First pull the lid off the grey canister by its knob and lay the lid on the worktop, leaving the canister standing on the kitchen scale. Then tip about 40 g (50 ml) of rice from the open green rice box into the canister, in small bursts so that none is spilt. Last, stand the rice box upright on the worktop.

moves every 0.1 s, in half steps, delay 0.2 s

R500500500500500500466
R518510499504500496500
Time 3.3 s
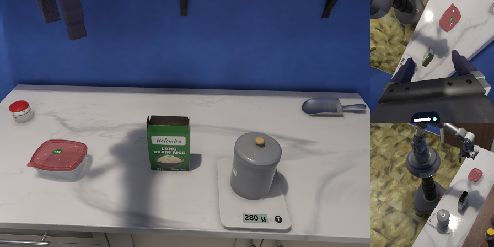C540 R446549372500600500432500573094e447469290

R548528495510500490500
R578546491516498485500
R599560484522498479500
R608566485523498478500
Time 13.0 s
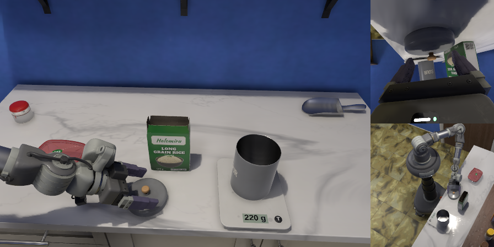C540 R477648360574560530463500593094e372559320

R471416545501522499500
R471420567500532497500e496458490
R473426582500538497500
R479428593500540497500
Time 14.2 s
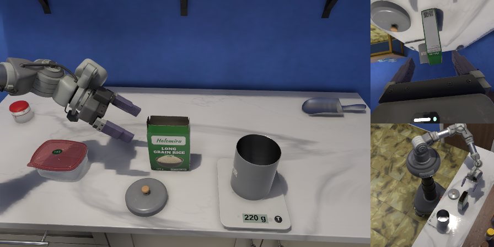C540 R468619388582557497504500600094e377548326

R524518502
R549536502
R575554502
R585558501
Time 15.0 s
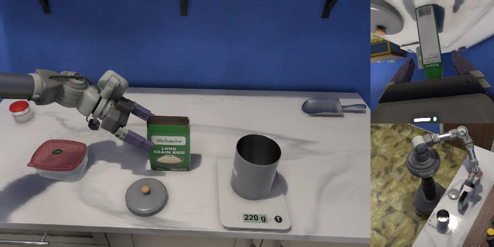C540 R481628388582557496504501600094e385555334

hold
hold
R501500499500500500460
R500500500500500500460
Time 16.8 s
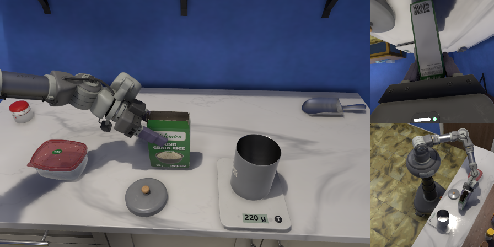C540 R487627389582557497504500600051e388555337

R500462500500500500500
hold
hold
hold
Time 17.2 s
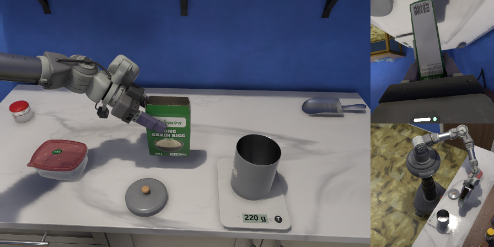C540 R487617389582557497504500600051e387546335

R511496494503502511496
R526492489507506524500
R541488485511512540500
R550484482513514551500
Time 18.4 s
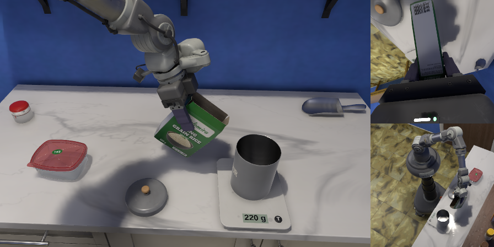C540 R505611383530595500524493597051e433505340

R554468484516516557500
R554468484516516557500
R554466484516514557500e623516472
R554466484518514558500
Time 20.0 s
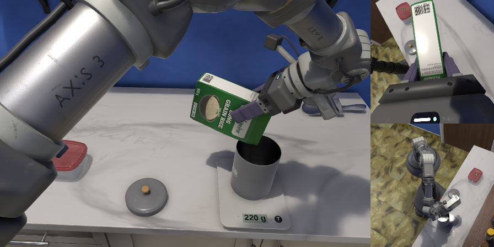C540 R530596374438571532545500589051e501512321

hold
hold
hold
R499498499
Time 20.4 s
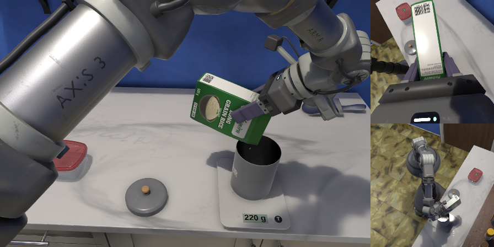C540 R530596374437571532545500589051e502512321

hold
hold
hold
hold
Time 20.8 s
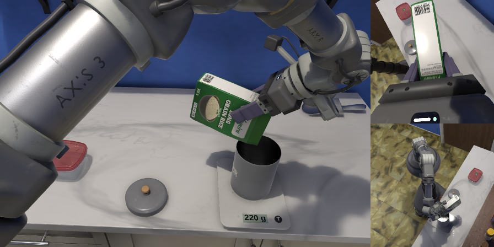C540 R530596374437571532545500589051e502512321

hold
R504494496504500510500
R510492493510500519500
R519490490514500526500
R521490490514500528500
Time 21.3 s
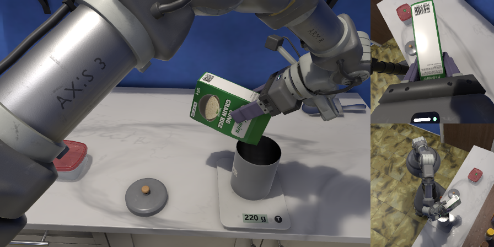C540 R530596374436569533545500589051e502513321

R520490489514500528500
R517492489512500524500
R511494492510502519500
R504496496504502507500
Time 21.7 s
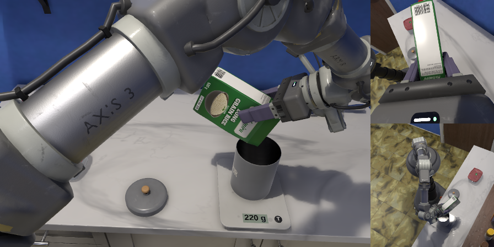C540 R533594372426556537545500589051e510520318

R493500504497500494500
R484504510490500481500
R479506512486500474500
R477508511488500473500
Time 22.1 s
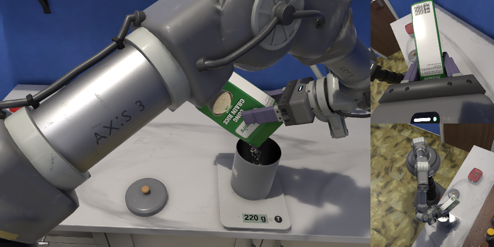C540 R534594372425553539546500589051e512523316

R484504507492500480500
hold
hold
hold
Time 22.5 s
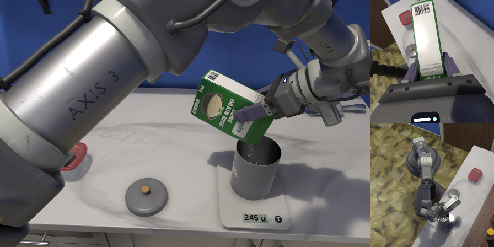C540 R531595374433565535546499589051e506515320

R500498500
hold
hold
hold
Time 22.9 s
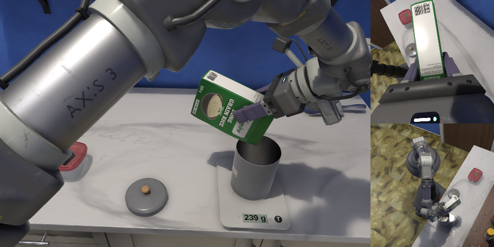C540 R531595374433566535546499589051e505515320

hold
hold
hold
hold
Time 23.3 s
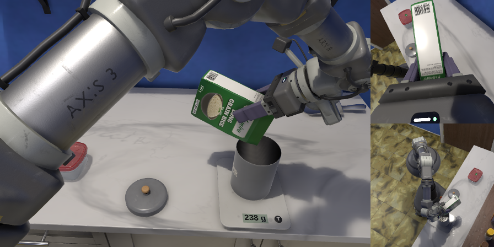C540 R531595374433566535546499589051e505515320

hold
R507494493505500514500
R517490489511500526500
R526488483518500536500
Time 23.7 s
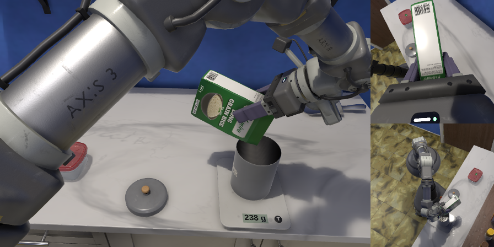C540 R531595374433566535546499589051e505515320

R527486485519500537500
R519490488515500527500
R507494496507500513500
R491500503496500493500e484486513
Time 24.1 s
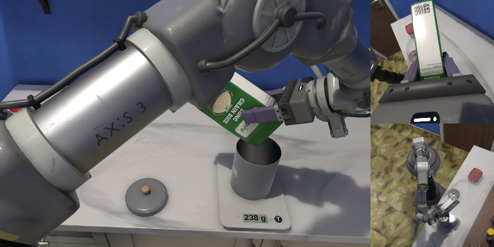C540 R535593372422549540545500589051e513523316

R479506510488500476500
R472510514483500466500
R472512514482500464500
R482508507486500474500
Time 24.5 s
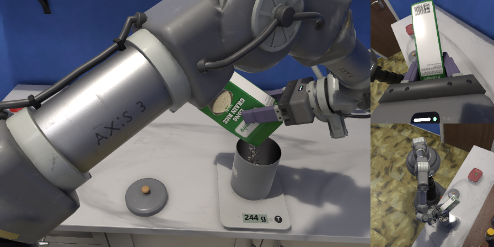C540 R534594372425553539546500589051e513523317

hold
hold
hold
hold
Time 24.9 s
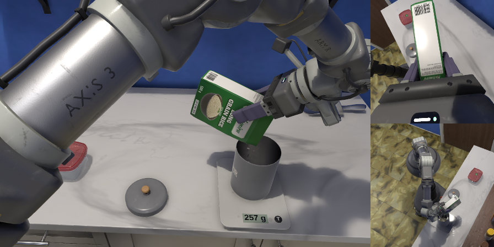C540 R531595374433566534546500589051e505515320

hold
hold
hold
hold
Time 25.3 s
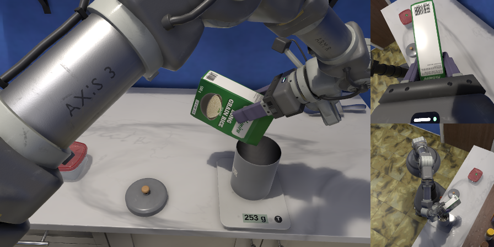C540 R531595374433566534546500589051e504515320

R507494496507500513500
R517488492512500524500
R524486488518500533500
R527486485519500534500
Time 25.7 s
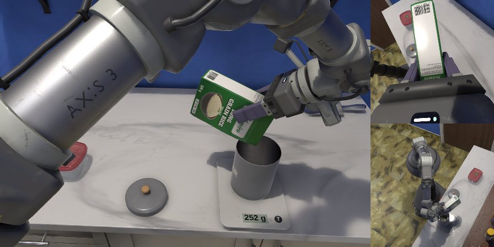C540 R531595374431563535546500589051e505515320

R517490489514500526500
R506496494506500511500
R493502501496500493500
R482508507489500477500
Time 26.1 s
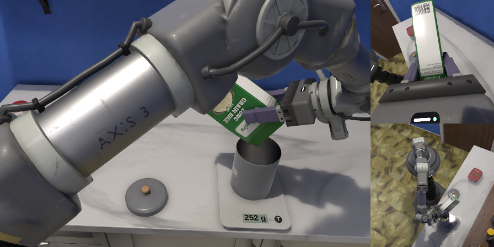C540 R535593371421547540545500589051e514524316

R476510510485500467500
R476508510483500466500
R483506505486500474500
R491500503
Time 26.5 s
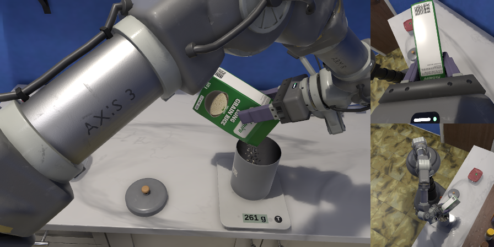C540 R532595373428559537546500589051e510520318

hold
R500498500
hold
hold
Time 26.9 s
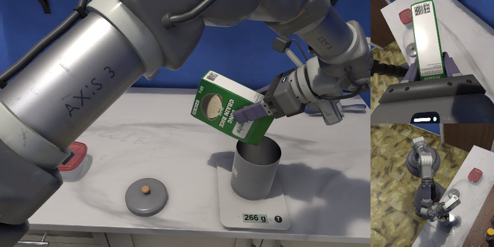C540 R531595373433566534546500589051e504514320

hold
hold
hold
hold
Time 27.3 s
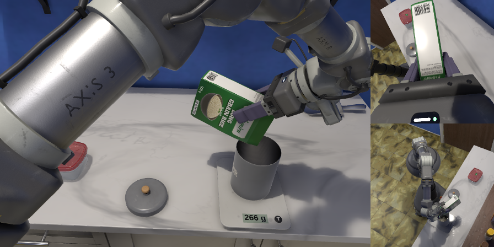C540 R531595373433566534546500589051e504514320

R491506506493500487500
R481512512486500472500
R469520517478498454500e412446538
R460522516472498443500
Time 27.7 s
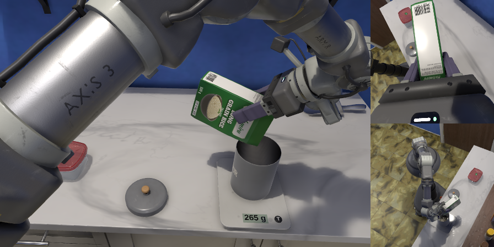C540 R531596374436569533546500589051e504514320

R455526514473496437500
R452528513473494435500
R446528513477488433500
R440526516480484433500
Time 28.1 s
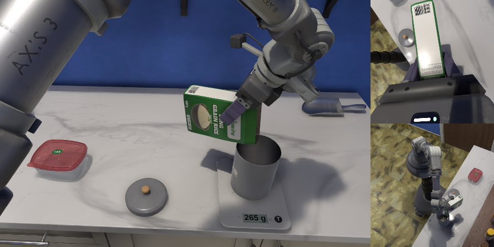C540 R524600377461590521545499589051e488505327

R436528518483482433500
R433530517483482433500
R435530519483480433500
R435530522483480433500
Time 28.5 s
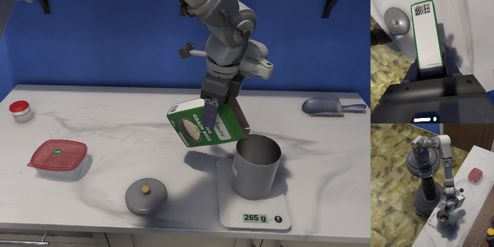C540 R515606379497600507536494593051e465498332

R436530523483480433500
R433530523483480433500
R433528526483480433500
R432528527483480433500
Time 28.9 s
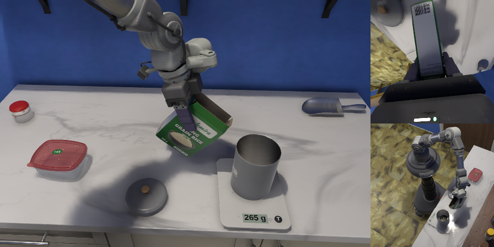C540 R504611383534594499523493597051e438502338

R430532529484480432500
R432542527485482433500
R445564520488486448500
R463582511492490463500
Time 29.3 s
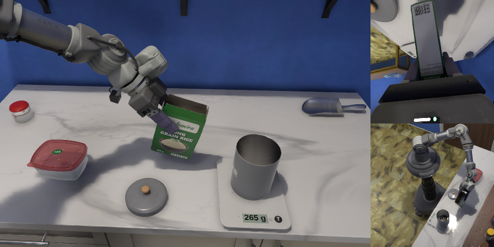C540 R493617387566575496510497599051e406524341

R486580503
R494562500
R497534500
R499514499
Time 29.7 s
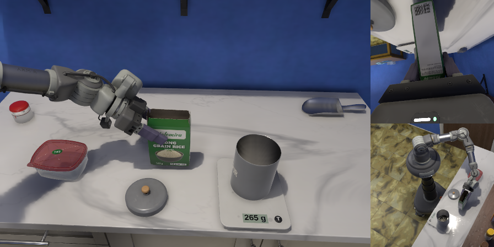C540 R487629389581559497504500600051e390551337

hold
hold
hold
R499500499499500499500
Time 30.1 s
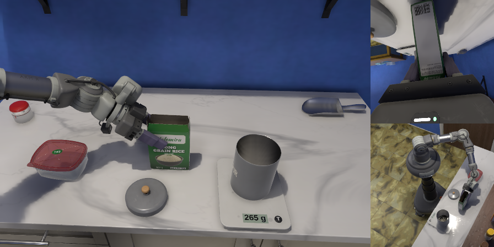C540 R487632389581559497504500600051e390554338

R500500500499500499540
R500500500499500499540
R500498500500500500540
R500498500500500500540
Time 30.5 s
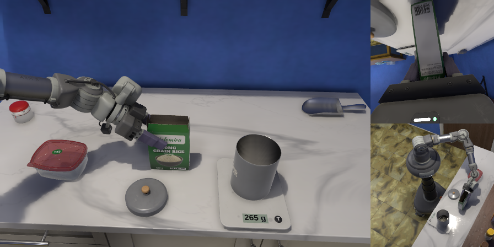C540 R487632389581559497504500600051e389554338

R500498500500500500540
R500500500500500500526
hold
hold
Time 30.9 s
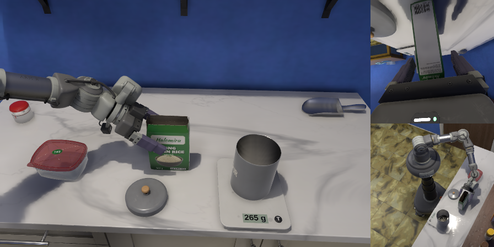C540 R487632389581559497504501600091e390554338

R499498499
R480482500
R452460502
R421440502
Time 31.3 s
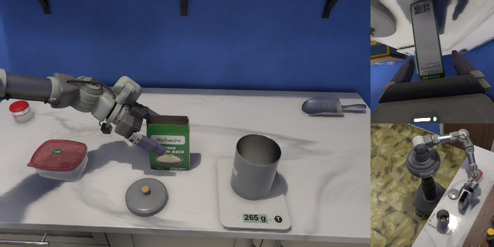C540 R487632389581559497504501600094e390554338

R400428503
R397428503e447466446
R402432506e455466448
R429450505
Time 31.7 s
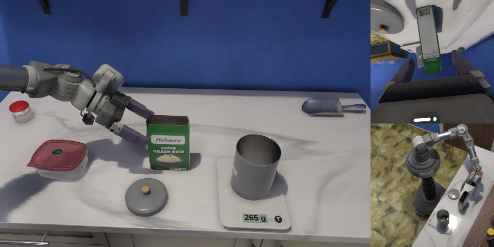C540 R474622390581559497503500600094e384549332

R460470502
hold
hold
hold
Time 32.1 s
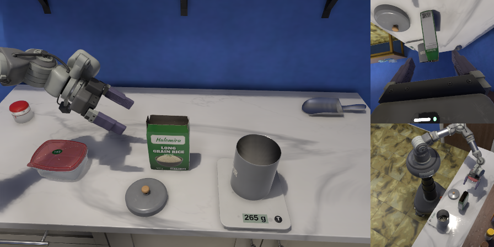C540 R463615390581559497504500600094e378544326

hold
hold
hold
hold
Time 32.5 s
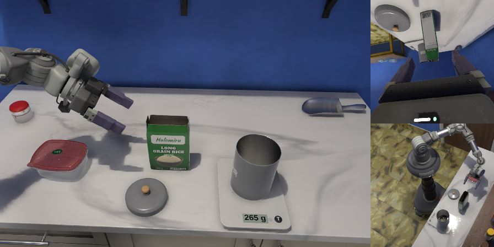C540 R462614390581559497504500600094e378544325

hold
hold
hold
hold
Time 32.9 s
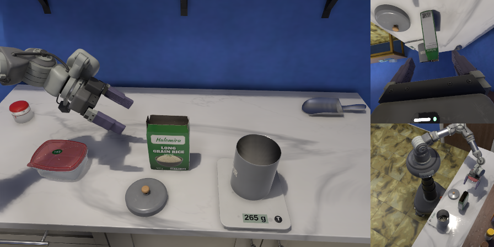C540 R462614390581559497504501600094e378544325

done
